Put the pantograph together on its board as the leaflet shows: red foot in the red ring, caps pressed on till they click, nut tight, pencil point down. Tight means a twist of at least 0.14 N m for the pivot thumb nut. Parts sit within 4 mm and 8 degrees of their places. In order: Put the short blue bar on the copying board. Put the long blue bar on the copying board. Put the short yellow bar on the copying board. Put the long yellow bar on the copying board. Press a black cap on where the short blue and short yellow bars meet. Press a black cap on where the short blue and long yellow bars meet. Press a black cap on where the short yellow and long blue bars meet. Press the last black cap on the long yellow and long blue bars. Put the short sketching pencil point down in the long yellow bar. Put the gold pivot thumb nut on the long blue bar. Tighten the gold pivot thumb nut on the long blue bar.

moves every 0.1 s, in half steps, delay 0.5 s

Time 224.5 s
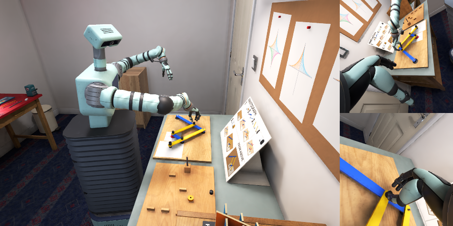C528 R529666534499600500587501550024t512522604i519559605m503559605e483599455 L485616616500600501443500582080t513510603i518411604m503410605e406593652

hold
Rt503501500i500503500
Rt521510499i501516500m500509502
Rt539528489i502535494m500529502
Rt540544475i504549481m500554490
Rt520553464i503538481m500553481
Rt496546466i502520486m500535480
Rt487529478i501507494
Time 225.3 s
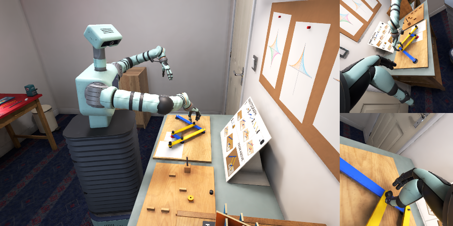C528 R529666534499600500587501550031t515518605i518563606m504562605e483599455 L485616616500600501443500582080t513510603i518411604m503410605e406593652

Rt493509493i500502498m500500499
Rt497496504i496486511m500485510
Rt495483511i492458522m500442515
Rt486472511i494435518m501419487
Rt476464503i497443507m502434462
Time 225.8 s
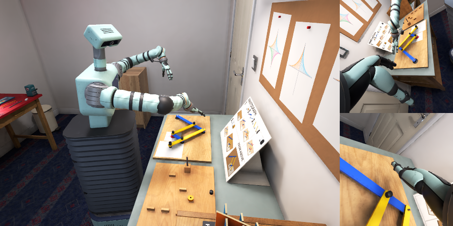C528 R529666534499600500587501550027t556581566i521615587m503625590e483599455 L485616616500600501443500582080t513510603i518411604m503410605e406593652

Rt476468496m502469461
Rt482478495i500488498
Rt491489496i500496499
Rt496497497m500500498
R499498496t498498499i501495499
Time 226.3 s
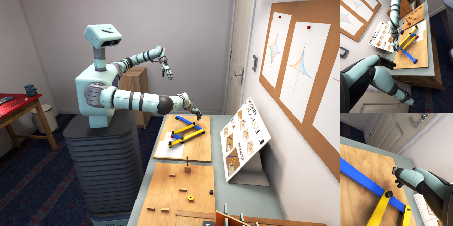C528 R529666534499600500587501550000t540566574i514566608m504552593e483599455 L485616616500600501443500582080t513510603i518411604m503410605e406593652

R496500490
R494502489i500497499
R497502494t500499500
R499502499
R499504499
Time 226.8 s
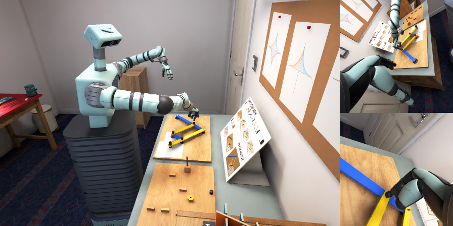C528 R529666534499600500587501550000t519539568i514543605m505536563e483599455 L485616616500600501443500582080t513510603i518411604m503410605e406593652

R499504499i500499500
R497506497i500499500
R497508497e499500507
R497510497i499503501
R497510497
